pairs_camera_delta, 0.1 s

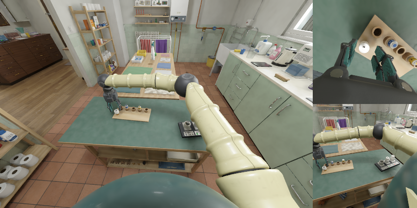R -314 27 798, 0 73 68, 98 -14 14, 52. Camera 644, 0 -73 -68

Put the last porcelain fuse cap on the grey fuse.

position x=-1 y=+7 z=+8
